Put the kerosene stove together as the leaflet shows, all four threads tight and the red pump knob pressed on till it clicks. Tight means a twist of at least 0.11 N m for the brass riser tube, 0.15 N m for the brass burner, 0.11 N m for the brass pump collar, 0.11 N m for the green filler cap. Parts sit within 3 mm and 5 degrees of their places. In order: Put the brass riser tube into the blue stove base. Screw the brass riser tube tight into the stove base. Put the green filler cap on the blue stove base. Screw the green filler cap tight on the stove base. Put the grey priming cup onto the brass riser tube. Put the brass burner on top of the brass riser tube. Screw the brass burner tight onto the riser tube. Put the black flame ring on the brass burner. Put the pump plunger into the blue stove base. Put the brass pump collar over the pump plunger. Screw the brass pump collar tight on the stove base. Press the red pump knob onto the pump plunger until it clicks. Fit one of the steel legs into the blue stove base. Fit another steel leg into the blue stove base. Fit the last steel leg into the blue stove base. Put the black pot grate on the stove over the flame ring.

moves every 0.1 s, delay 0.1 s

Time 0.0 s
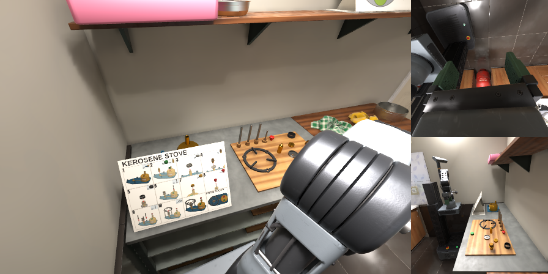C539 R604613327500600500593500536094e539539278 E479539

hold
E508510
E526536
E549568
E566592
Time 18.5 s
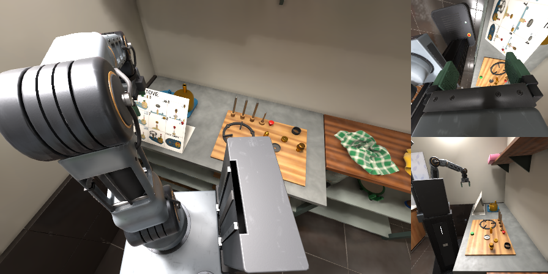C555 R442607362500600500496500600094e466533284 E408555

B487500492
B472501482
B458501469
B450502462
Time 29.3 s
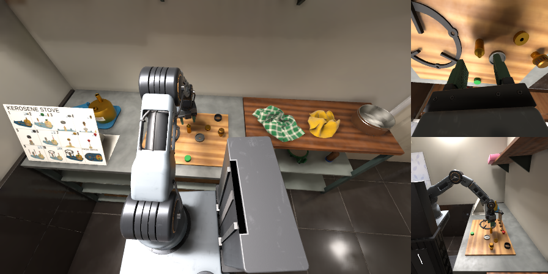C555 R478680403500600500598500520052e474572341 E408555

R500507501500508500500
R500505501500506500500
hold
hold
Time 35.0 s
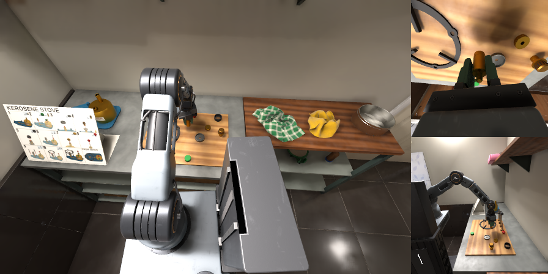C555 R478678403500600500593500535024e474571340 E408555

R500477502500483500500
R500477503500484500500
R500479503500484500500
R500479502500483500500
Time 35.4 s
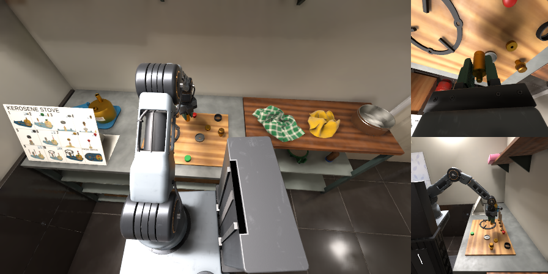C555 R478668405500600500582500558024e474566337 E408555

R501479501500483500500
R501480501500484500500
R501480502500484500500
R502480503500484500500
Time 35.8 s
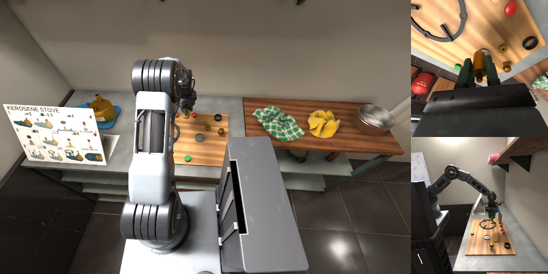C555 R478659405500600500564500577024e474562334 E408555

R501478503500483500500
R500478502500484500500
R499481502500486499500
R499484502500488499500
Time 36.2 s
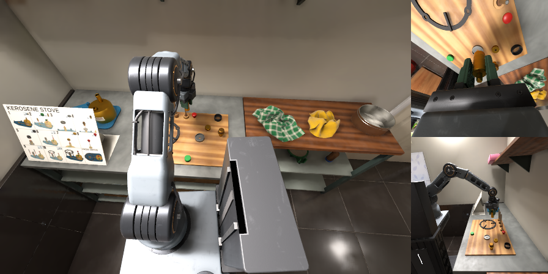C555 R478650406500600500544500590024e474559332 E408555

R499488501500491500500
R500492501500494500500
hold
hold
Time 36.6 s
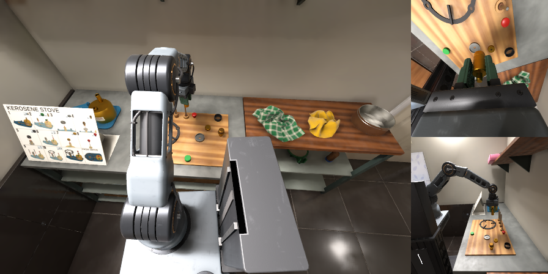C555 R478646407500600500532500595024e473558331 E408555

hold
B502500495
B507500481
R500499500 B513500462
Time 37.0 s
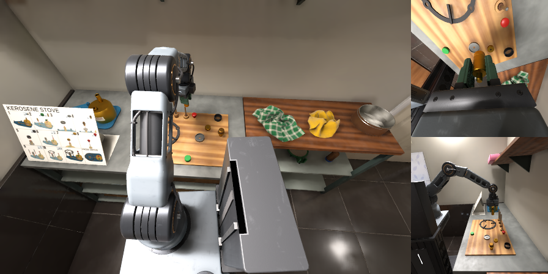C555 R478646407500600500532500595024e473558331 E408555

B517499448
R501499500 B518499444
B517499450
B513499465
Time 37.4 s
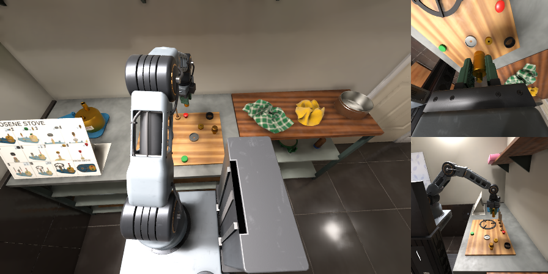C555 R479646407500600500532500595024e474558331 E408555

B506500484
R499500499 B502500499
B503500503
R499499500 B506500503
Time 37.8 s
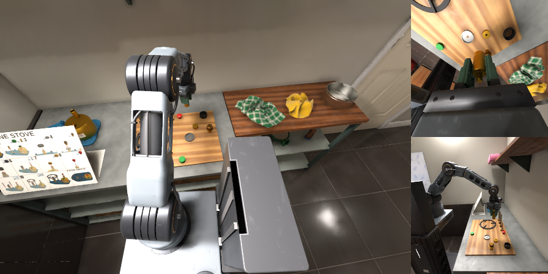C555 R478646407500600500532500595024e473558331 E408555

B508500502
B509500502
B510500504
B509500507
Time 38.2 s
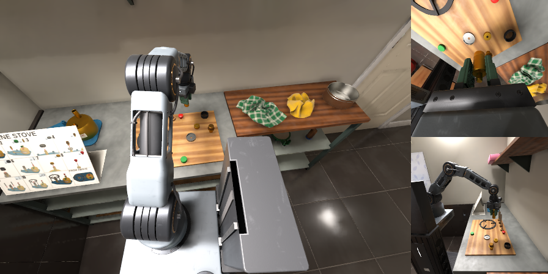C555 R478646407500600500532500595024e473558331 E408555

B508500509
B506500510
hold
hold
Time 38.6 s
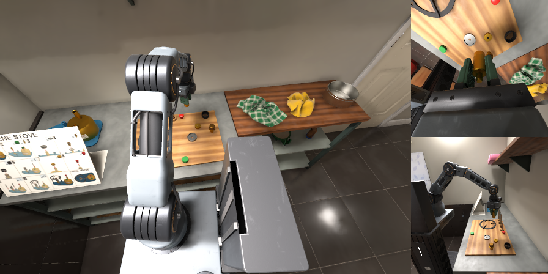C555 R478646407500600500532500595024e473558331 E408555

hold
hold
hold
hold
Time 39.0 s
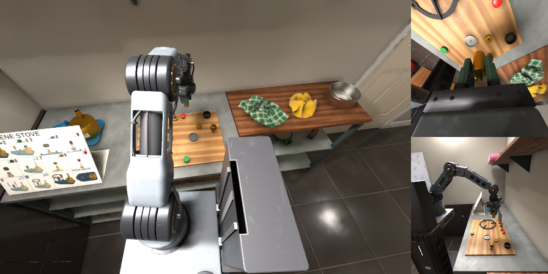C555 R478646407500600500532500595024e473558331 E408555

hold
hold
hold
hold
